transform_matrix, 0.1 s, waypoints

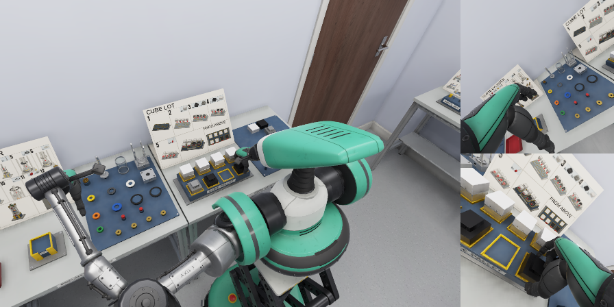R 432 -71 63, 1 0 -100, 100 0 1, 39, tips 15 9 124, 15 84 125, 7 43 69, -10 40 60, -22 41 54. L 369 565 332, -1 0 -100, -100 1 1, 96, tips 15 12 123, 21 -106 124, 4 -106 125, -13 -107 122, -28 -104 102. Base. Camera -225 442 1017, 57 -39 -72, -51 -86 6
right matrix: -0.005 1.000 0.007 0.432 1.000 0.005 0.001 -0.071 0.001 0.007 -1.000 0.063; gripper: 0.039; thumb: 0.015 0.009 0.124; index: 0.015 0.084 0.125; middle: 0.007 0.043 0.069; ring: -0.010 0.040 0.060; little: -0.022 0.041 0.054
left matrix: -0.006 -1.000 -0.007 0.369 -1.000 0.006 0.002 0.565 -0.002 0.007 -1.000 0.332; gripper: 0.096; thumb: 0.015 0.012 0.123; index: 0.021 -0.106 0.124; middle: 0.004 -0.106 0.125; ring: -0.013 -0.107 0.122; little: -0.028 -0.104 0.102
base: 0.000 0.000 0.000

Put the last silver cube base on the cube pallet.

right matrix: -0.014 1.000 0.005 0.432 1.000 0.014 -0.004 -0.071 -0.004 0.005 -1.000 0.063; middle: 0.007 0.043 0.074; ring: -0.010 0.040 0.062; little: -0.021 0.040 0.057
left matrix: 0.000 -1.000 0.000 0.369 -1.000 0.000 0.000 0.565 0.000 0.000 -1.000 0.332
base: 0.000 0.001 0.000
